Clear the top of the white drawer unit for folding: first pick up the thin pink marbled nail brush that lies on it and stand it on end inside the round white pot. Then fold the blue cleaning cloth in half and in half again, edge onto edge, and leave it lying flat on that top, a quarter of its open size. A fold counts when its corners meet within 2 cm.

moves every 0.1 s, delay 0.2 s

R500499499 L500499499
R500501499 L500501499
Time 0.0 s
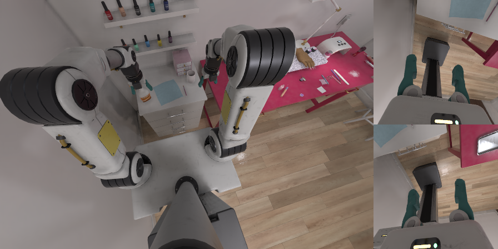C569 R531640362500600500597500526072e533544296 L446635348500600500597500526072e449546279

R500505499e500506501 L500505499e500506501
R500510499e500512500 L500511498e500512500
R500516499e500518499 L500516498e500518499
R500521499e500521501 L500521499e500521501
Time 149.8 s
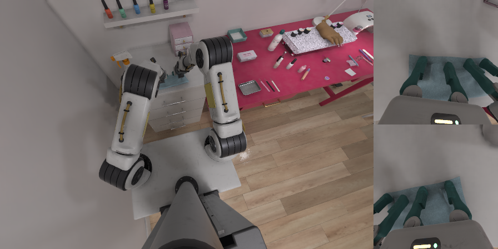C569 R486666407473581553593508535034e523568329 L464665398500581559599491512034e471573308

L500502499
R500500499
hold
hold
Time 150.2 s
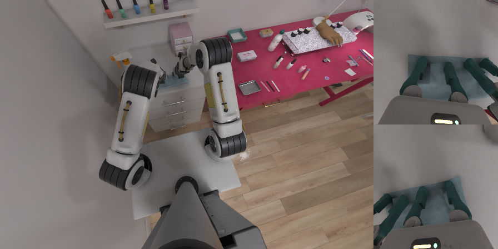C569 R486667407473581553593508535034e523569330 L464667398499580559599492512034e471574308

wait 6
R500501499
L499500499
R500501500 L498500500
L497500500
R501501501 L496501500
L496501500
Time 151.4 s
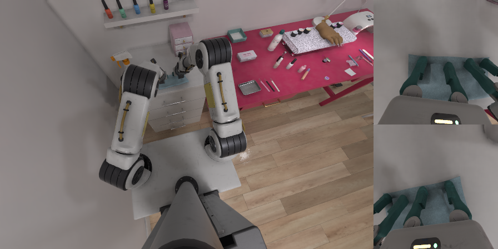C569 R486667408473581553593508535034e522569330 L464667399500581559599492512033e470574309

R502502502 L495501500
R502502502 L495501500
R502501503 L495501500
R503501503 L496501501
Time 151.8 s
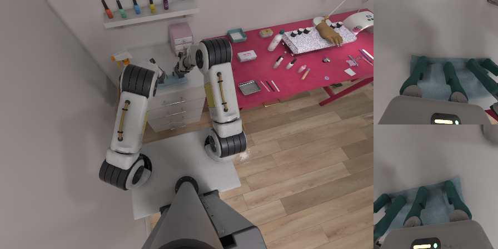C569 R487667409473581553593508535033e523569330 L462667399500580559599492512033e469574309

R503501503 L497501500
R503501502 L497501500
hold
R501502501
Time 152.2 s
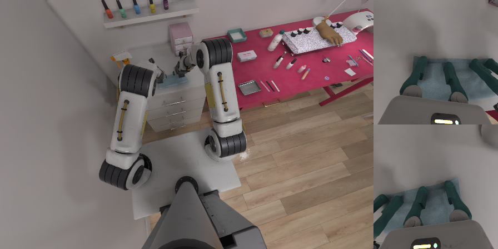C569 R487667410473581553593508535033e523570331 L461667399500580559599492512033e468574310

hold
hold
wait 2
R501501501 L498501500
R501501502 L498501501
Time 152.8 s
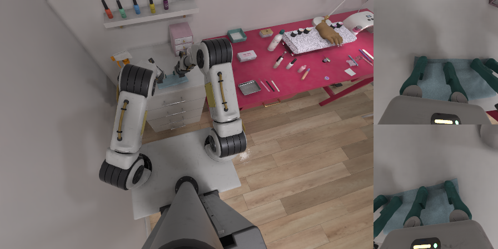C569 R487667410473581553593508535033e523570331 L461667399500580559599492512033e468574310

R501501503 L498501501
R500501503 L498501501
R500501503
L498501501
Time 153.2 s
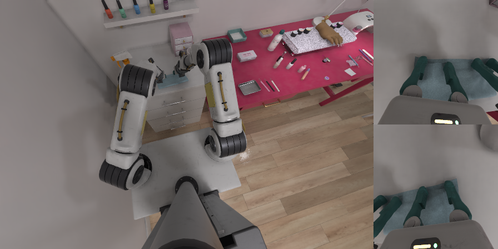C569 R487667411473581553593508535033e523570331 L460667400500581559599492512033e468574310

R501501501
R501501501 L498500500
hold
hold
